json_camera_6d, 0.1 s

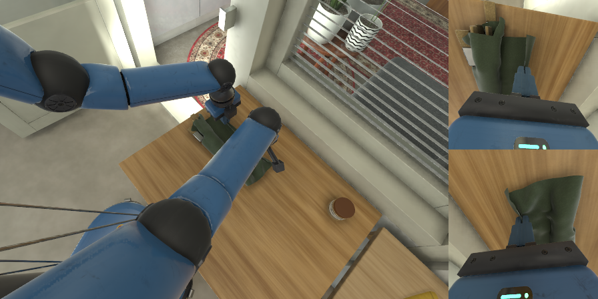R 104 11 719, 7 31 95, -78 61 -14, 2. L 2 -102 747, 5 33 94, 79 -59 16, 2. Base. Camera 679, 9 -43 -90
{"right": {"position": [0.104, 0.011, 0.719], "rotation": [0.620, 0.731, -0.283, -0.781, 0.607, -0.143], "gripper": 0.002}, "left": {"position": [0.002, -0.102, 0.747], "rotation": [-0.606, -0.739, 0.293, 0.793, -0.587, 0.160], "gripper": 0.002}, "base": [0.000, 0.000, 0.000]}

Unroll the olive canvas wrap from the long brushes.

{"right": {"position": [0.099, 0.009, 0.704], "rotation": [0.619, 0.733, -0.283, -0.783, 0.605, -0.143], "gripper": 0.000}, "left": {"position": [0.002, -0.102, 0.747], "rotation": [-0.606, -0.740, 0.292, 0.794, -0.587, 0.159], "gripper": 0.000}, "base": [0.000, 0.000, 0.000]}
